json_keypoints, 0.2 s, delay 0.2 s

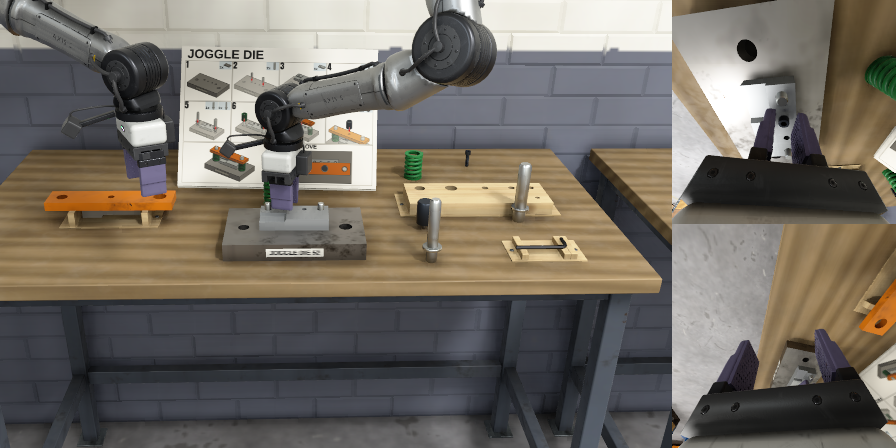R 55 -224 174, -1 -1 -100, -98 -18 1, 70. L -17 22 74, 0 1 -100, -84 55 0, 23. Base. Camera 1181 -300 636, -85 30 -44, 32 95 2
{"right": {"points": [55.4, -223.3, 294.4, 98.9, -216.0, 174.1, 10.4, -231.9, 174.7]}, "left": {"points": [-16.9, 20.8, 194.4, -34.6, 33.3, 74.4, 1.1, 9.9, 74.3]}, "base": [0.0, 0.0, 0.000]}

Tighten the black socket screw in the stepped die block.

{"right": {"points": [55.5, -223.4, 294.4, 99.0, -216.1, 174.1, 10.5, -232.0, 174.7]}, "left": {"points": [-17.6, 21.2, 198.1, -35.2, 28.8, 78.1, 0.1, 15.1, 78.0]}, "base": [-0.1, -0.1, 0.000]}
